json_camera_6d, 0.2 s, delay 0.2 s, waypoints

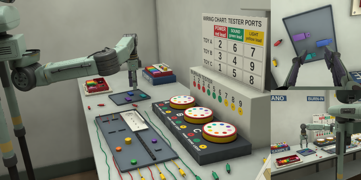R -7 -26 1540, 8 95 32, -14 -31 94, 54. Base. Camera 522, -9 -95 -31
{"arm": {"position": [-0.007, -0.026, 1.540], "rotation": [-0.988, 0.116, -0.106, -0.137, -0.305, 0.942], "gripper": 0.054}, "base": [0.000, 0.000, 0.000]}

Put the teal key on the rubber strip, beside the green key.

{"arm": {"position": [0.038, -0.011, 1.510], "rotation": [-0.923, 0.193, -0.332, -0.374, -0.257, 0.891], "gripper": 0.054}, "base": [0.001, 0.000, 0.001]}
